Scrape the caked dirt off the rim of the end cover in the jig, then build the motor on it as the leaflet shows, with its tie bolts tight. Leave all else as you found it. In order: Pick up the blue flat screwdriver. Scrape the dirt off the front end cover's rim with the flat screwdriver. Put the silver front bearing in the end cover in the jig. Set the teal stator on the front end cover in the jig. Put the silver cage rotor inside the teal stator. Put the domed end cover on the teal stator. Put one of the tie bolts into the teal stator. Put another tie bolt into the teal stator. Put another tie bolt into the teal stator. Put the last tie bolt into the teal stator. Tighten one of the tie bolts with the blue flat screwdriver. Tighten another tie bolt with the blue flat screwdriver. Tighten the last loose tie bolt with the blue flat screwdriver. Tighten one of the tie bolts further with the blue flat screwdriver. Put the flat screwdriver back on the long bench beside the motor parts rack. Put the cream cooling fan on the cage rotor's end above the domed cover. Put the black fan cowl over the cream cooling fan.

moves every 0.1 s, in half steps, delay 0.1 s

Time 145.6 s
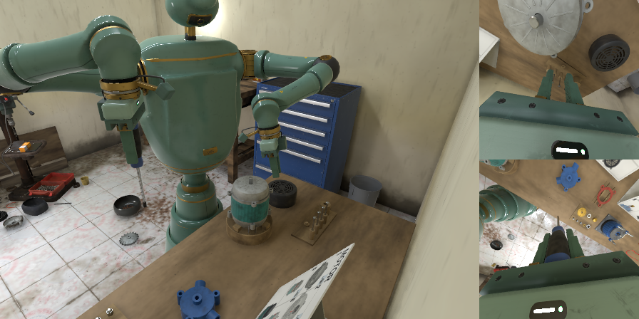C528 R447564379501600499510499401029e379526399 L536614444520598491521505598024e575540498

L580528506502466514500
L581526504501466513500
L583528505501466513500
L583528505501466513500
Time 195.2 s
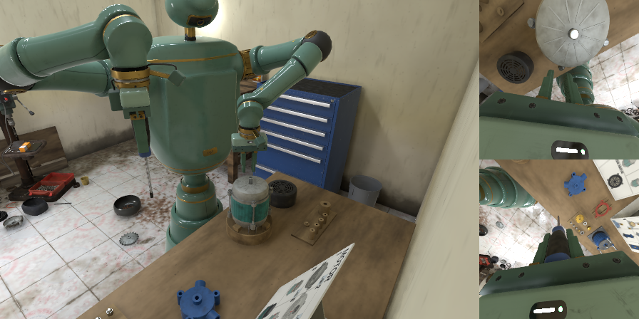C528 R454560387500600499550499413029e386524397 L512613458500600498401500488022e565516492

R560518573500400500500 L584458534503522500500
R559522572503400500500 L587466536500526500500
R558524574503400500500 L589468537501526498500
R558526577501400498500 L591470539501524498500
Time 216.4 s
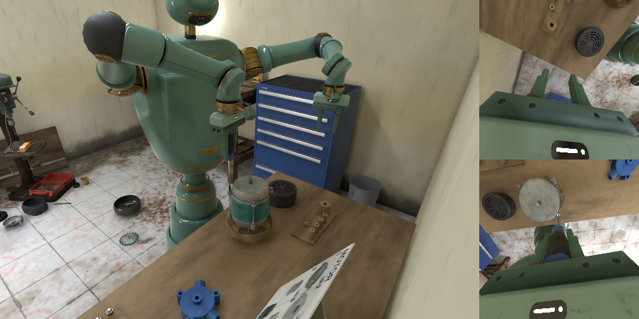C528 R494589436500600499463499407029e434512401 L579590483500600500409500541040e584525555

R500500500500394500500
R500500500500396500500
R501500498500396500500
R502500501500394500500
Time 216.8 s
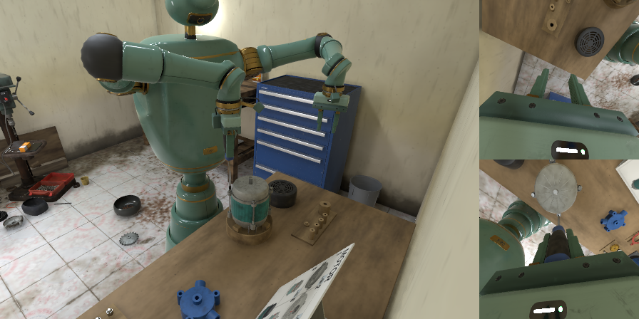C528 R494589436500600499543499410029e433521397 L579590483500600500409500541040e584525555

R502500501500396500500
R502500501500396500500
R502500501498394499500
R500498500498394499500
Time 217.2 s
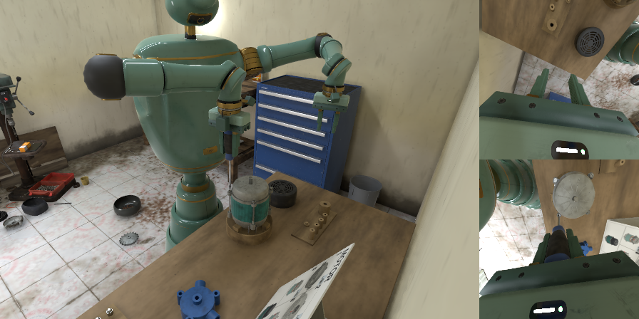C528 R494589436501600500595499468029e434530396 L579590483500600500409500541040e584525555

R499498502500394500500e504548495
R500500503500394500500
R500500503500394500500
R500498503500394500500
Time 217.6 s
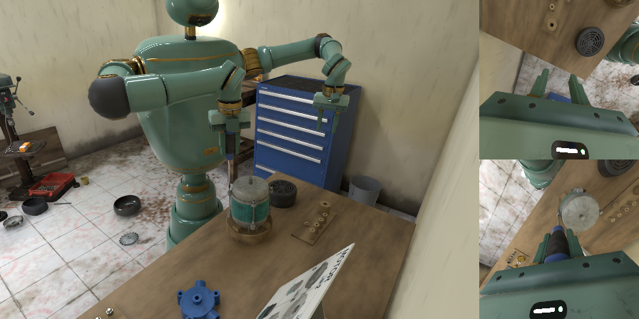C528 R494589436501600500588499547029e435540395 L579590483500600500409500541040e584526555

R499500502500396500500
R499500502500394500500
R498500503500394500500
R498500503500396500500e504548508
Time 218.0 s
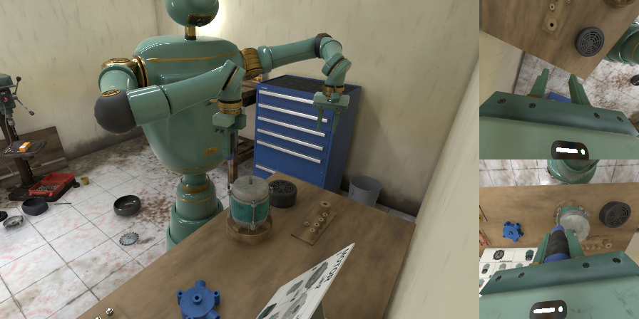C528 R494589436500600501526499596029e436548395 L579590483500600500409500541040e584526555

R498500503500394500500
R498500503500402500500
R499506502500440500500
R502508501500488500500
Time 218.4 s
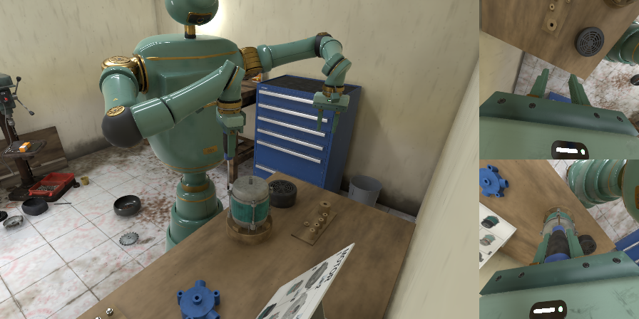C528 R494590436500600501454499589029e437556397 L579590484500600500409500541040e584525555

R500506500500542500500
R500504500500586500500
R501504498500604500500e494466491
R500504497499608502500
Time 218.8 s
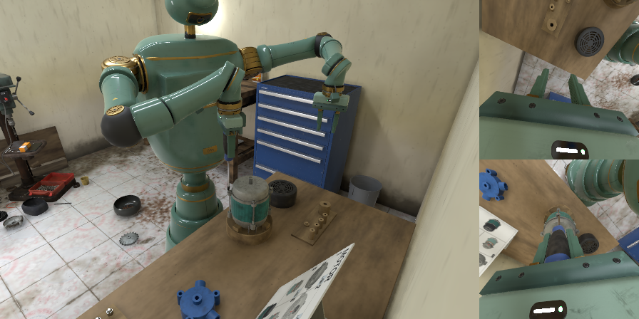C528 R494590436501600501491499600029e436551396 L579590484500600500409500541040e584525555

R500504497499610502500
R500504497499608502500e495464496
R497504498499608502500
R497504498499610502500
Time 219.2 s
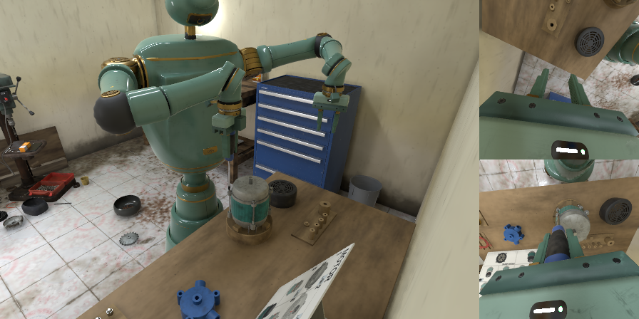C528 R494590436502600501567498574029e434542395 L579590484500600500409500541040e584525555

R497504498500608503500
R497504498500606503500
R496504499500606503500
R496504499500608503500e505466506
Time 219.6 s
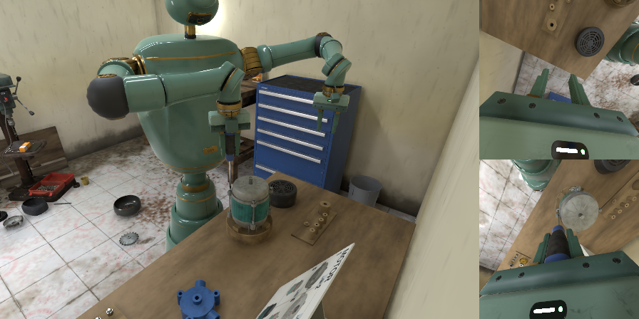C528 R494590436503600500600497504029e433533395 L579590484500600500409500541040e584525555

R496504499500610503500
R496504499502608504500
R496504502502608504500
R496504502500608503500
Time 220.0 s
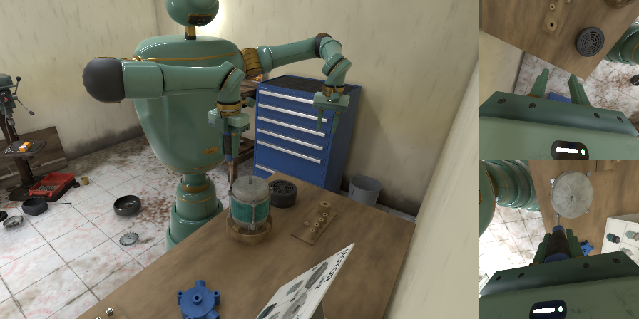C528 R494590436502600499577498437029e433527396 L579590484500600500409500541040e584525555

R496504502500608503500
R496504502502608504500
R498504503503608502500
R496504505502608501500
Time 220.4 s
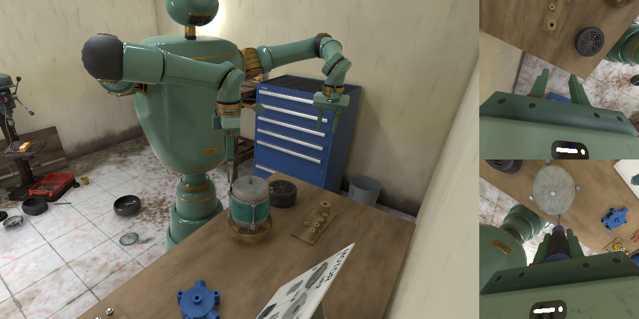C528 R494590436501600498497498400029e434514400 L579590484500600500409500541040e584525555

R496504505502608501500
R498504503502608501500
R499504502503610502500
R500504503502608501500e511466523
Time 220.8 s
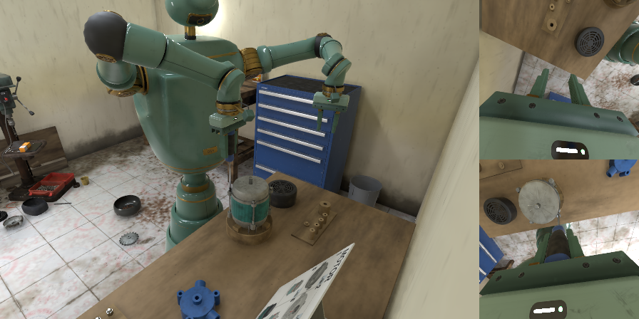C528 R494590436500600499426499433029e436505405 L579590484500600500409500541040e584525555

R499504504502608501500
R498504503500608500500
R499504502503608500500
R500504500502600501500
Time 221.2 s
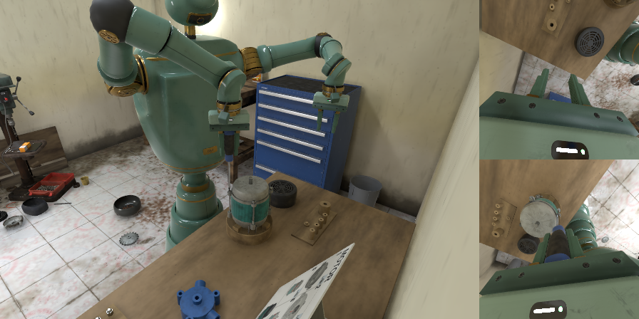C528 R494590436499600500400499509029e438496412 L579590484500600500409500541040e584525555

R500504500502562501500
R499504502500524500500
hold
hold
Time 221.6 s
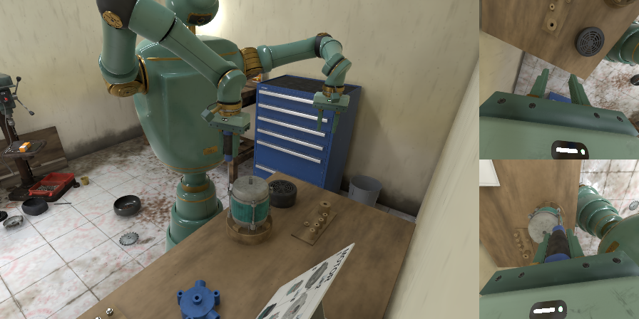C528 R494590436499600500410499544029e439493416 L579590484500600500409500541040e584525555

R500490500502480501500
R497478500502454501500
R497470500500428500500
R497470500500408500500
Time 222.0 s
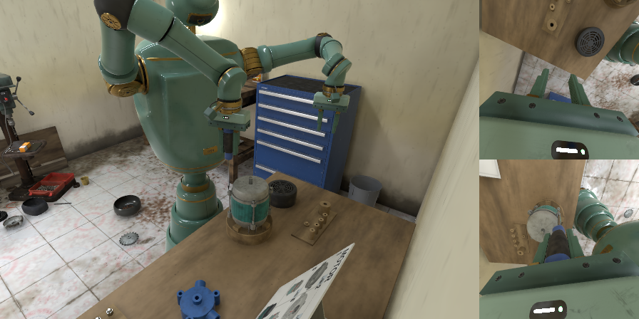C528 R494587436499600501402499522029e436495412 L579590483500600500409500541040e584525555

R506466502500400500500
R516464502500400500500
R520464502500400500500
R523464502500398500500
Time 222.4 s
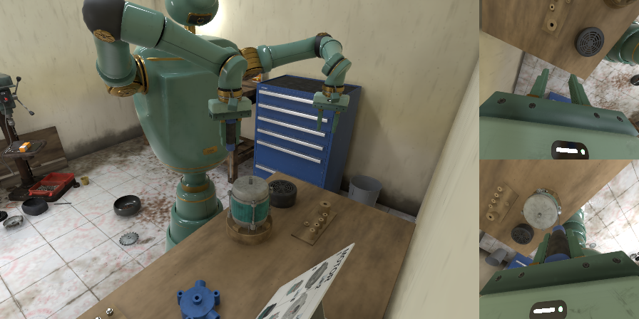C528 R495581437499600500410499457029e434500408 L579590483500600500409500541040e584525555

R530472502500398500500
R539484504500398500500
R544490504500398500500
R544490504500398500500
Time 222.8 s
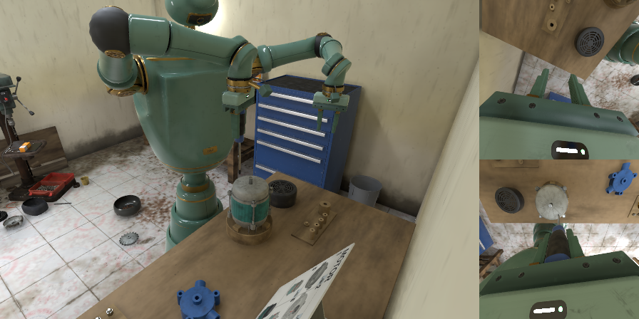C528 R503575437499600499476499403029e441510405 L579590483500600500409500541040e584525555

R545494503498398499500
R545500503500400497500
R546504504500398500500
R546506504500398500500
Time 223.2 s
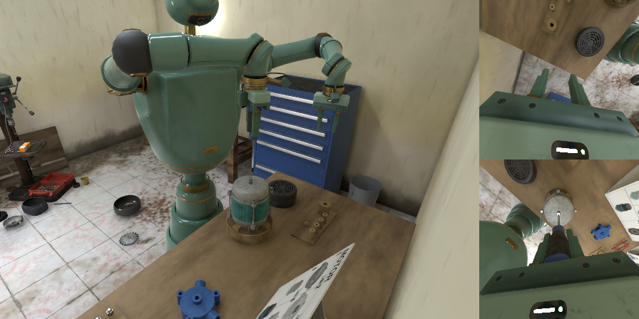C528 R513574438500600499551500414029e450520405 L579590484500600500409500541040e584525555

R538508505500398497500
R529510504500398497500
R528510503498398499500e529558511
R526512504500398500500
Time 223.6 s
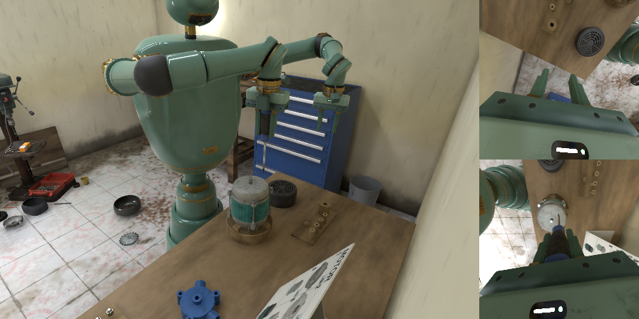C528 R520576439501600500594499466029e456529407 L579590484500600500409500541040e584525555

R524516505500400500500
R519518504500400497500
R514520505500398497500
R513520507500398500500e519558521
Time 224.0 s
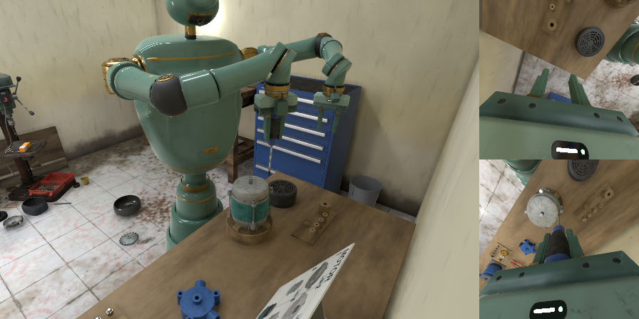C528 R526580439501600501586499551029e462544411 L579590484500600500409500541040e584525555

R509520504500398500500e513546517
R505522506498402499500e506528509
R501520506498420499500e499522504
R498518503500442500500e500516503
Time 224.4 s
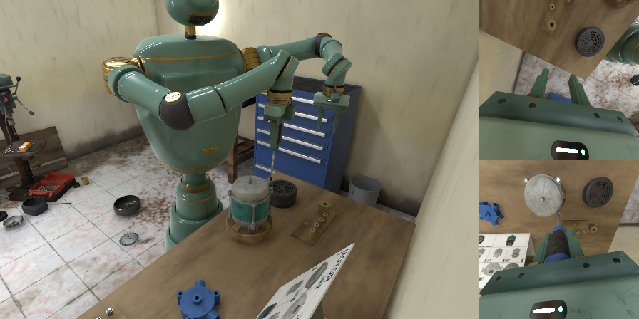C528 R528584440500600500529500596029e464552414 L579590484500600500409500541040e584525555

R499510502500470500500e497508500
hold
hold
hold
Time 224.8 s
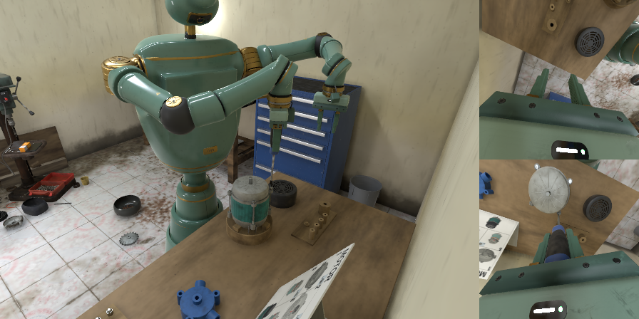C528 R528586440500600500509500600029e464553414 L579590484500600500409500541040e584525555

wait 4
R499500502500498500500
R499500502500504500500
R498500499500540500500
R498500496501580498500
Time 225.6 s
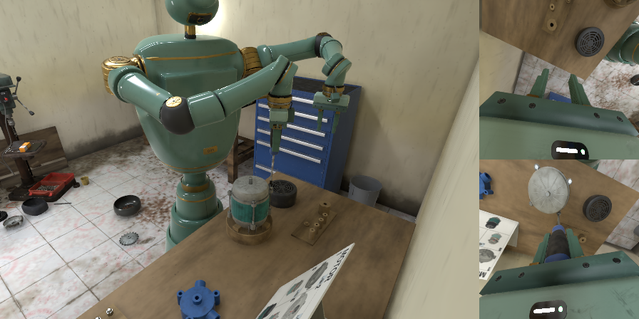C528 R528587440500600500515500599029e464552414 L579590483500600500409500541040e584525555

R496502495501600498500
R495502496500606500500
R496502499502604501500e494466491
R494502498500604500500
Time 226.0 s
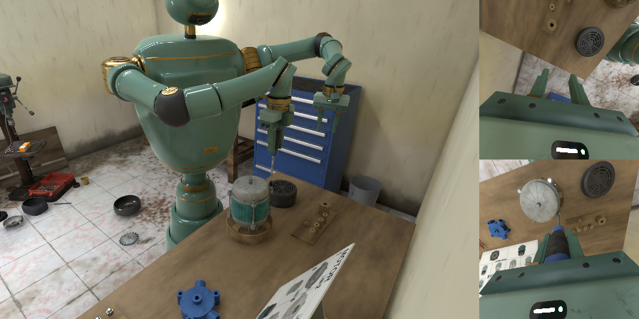C528 R527587440501600500579499561029e462544411 L579590483500600500409500541040e584525555

R494502498500604500500
R494500501500600500500
R494500501500564500500
hold
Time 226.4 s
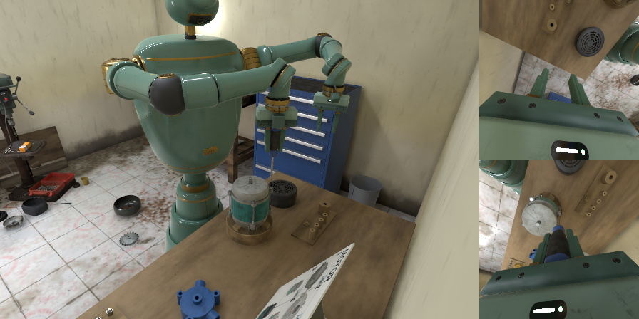C528 R526588440501600499600499492029e460537410 L579590483500600500409500541040e584525555

hold
R500498500
R500498500500500500500
hold
